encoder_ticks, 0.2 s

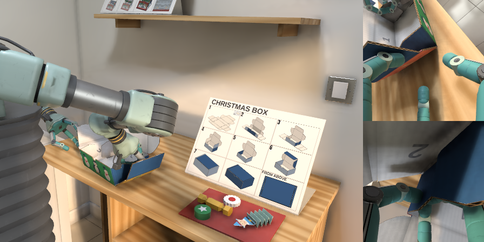R joints 69 28 -103 110 55 -95 39, 532 -103 50, 59 -4 -80, 8 100 1, 0, tips 0 -10 132, 5 5 133, -5 5 132. L joints 29 56 -50 96 132 -57 11, 447 190 70, 15 -84 -52, -96 0 -27, 59, tips 0 38 147, 32 -19 146, -32 -18 146. Torso joints 433. Base. Camera -151 -862 540, 73 61 -31, 65 -76 3
2834,2363,874,3300,2678,965,2496,0,0,-10,132,5,5,133,-5,5,132,2382,2687,1476,3142,3546,1397,2168,59,0,38,147,32,-19,146,-32,-18,146,433,0,0,2048

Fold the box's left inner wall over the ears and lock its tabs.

2831,2359,871,3290,2680,973,2488,19,0,10,116,-17,-10,105,19,-11,104,2391,2657,1465,3169,3524,1418,2199,59,0,38,146,32,-19,146,-32,-19,146,433,0,0,2048
